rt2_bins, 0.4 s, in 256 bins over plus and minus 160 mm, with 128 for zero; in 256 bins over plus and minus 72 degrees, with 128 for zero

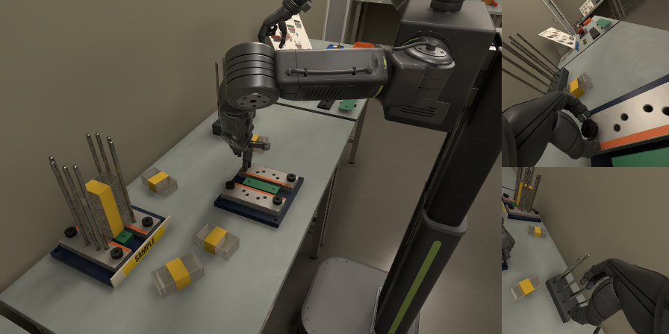R 507 -167 334, 0 0 -100, 92 40 0, 38, tips 13 14 104, 20 65 106, 5 65 105, -8 34 55, -18 32 50. L 468 117 54, 0 -1 -100, -32 95 -1, 38, tips 12 -14 104, 20 -65 105, 5 -65 105, -9 -34 55, -18 -32 50. Base. Camera 103 882 691, 33 -72 -61, -91 -42 1

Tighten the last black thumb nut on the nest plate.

0 128 128 128 128 128 128 135 128 128 128 128 128 128 128 128 128 128 128 128 128 128 128 128 129 128 129 129 153 135 128 128 128 128 128 128 128 128 128 128 128 128 128 128 128 128 128 128
